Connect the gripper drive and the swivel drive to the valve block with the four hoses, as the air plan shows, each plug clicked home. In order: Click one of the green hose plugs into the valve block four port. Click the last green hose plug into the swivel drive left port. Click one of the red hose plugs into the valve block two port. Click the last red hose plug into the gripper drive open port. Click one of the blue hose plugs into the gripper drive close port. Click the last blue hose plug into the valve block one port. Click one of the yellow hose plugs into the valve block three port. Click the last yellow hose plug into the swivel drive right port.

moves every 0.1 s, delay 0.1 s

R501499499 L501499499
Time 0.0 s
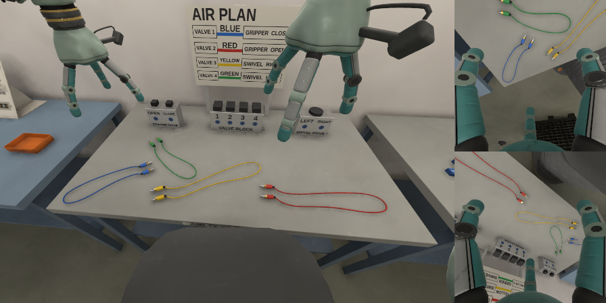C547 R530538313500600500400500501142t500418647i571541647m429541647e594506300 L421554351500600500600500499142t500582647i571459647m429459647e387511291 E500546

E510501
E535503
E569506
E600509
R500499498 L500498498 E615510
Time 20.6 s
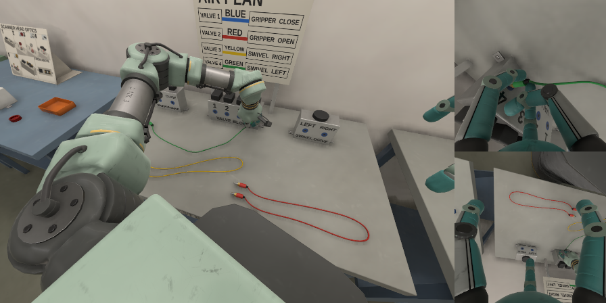C550 R574537279500600500420500560142t500418647i571541647m429541647e617505231 L523619388511594532470534411019t500472603i510495646m489495646e450544356 E536549

Li485507492m515507493
Li484506492
Lt500500499i485504492m514504493
Lt500500498
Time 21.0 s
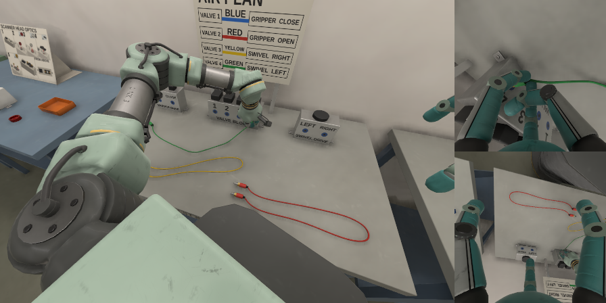C550 R574537279500600500420500560142t500418647i571541647m429541647e617505231 L523619388511594533470534411015t500472603i509498646m491497647e450544356 E536549

Lm514503493
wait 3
L500499500
L501498502
L502498505
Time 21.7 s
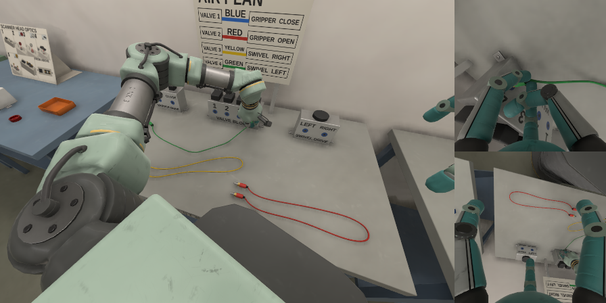C550 R574537279500600500420500560142t500418647i571541647m429541647e617505231 L523619389511594533470534411015t500472601i509498646m491497647e450544356 E536549

L503498507
L503498509
L504498511
L504498512
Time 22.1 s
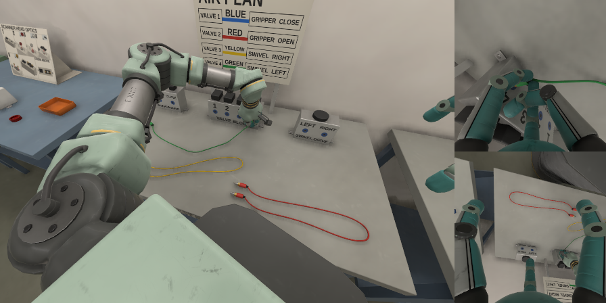C550 R574537279500600500420500560142t500418647i571541647m429541647e617505231 L524619391511594532469534411016t500472601i509503644m491503645e452545356 E536549

L504498513i486497494m513496495
L504498514t500500501i487494496m513494496
L504498514i488492497m512492497
L504498513t500500501i489490498m512490498
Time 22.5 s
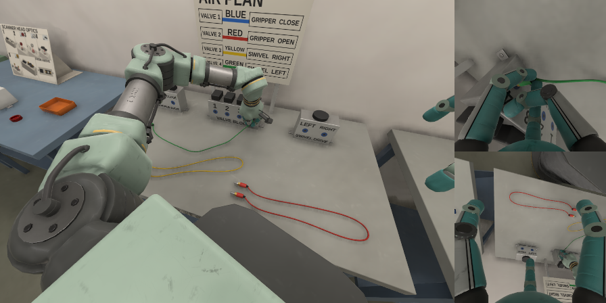C549 R574537280500600500420500560142t500418647i571541647m429541647e618505232 L525619393510594532469533411019t500472601i509508643m490507643e454545357 E536549

Lt500500501i489490499m511490499
hold
hold
hold
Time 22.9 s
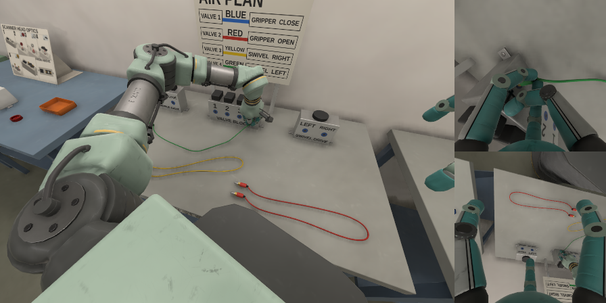C549 R574537280500600500420500560142t500418647i571541647m429541647e618505232 L526619394510594531469533411020t500472602i508509642m490509643e454545357 E536549

L501499505
L499499501
L497499495
L496500490
L495500488
